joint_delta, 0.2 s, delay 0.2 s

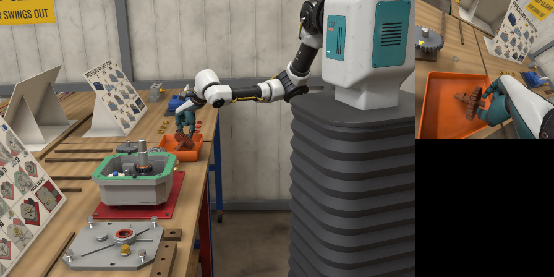R joints -10 41 110 5 -83 72, 371 -481 946, 0 0 -100, 53 -85 0, 14, tips 15 27 124, 15 67 125, 7 44 68, -10 41 61, -21 39 56. Torso joints 462. Base. Camera 680 1000 1442, -24 -91 -32, -96 27 -4

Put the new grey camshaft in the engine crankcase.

R500503502503498501501t500500501i500500500m499500506r500500502l500500502 B500500500
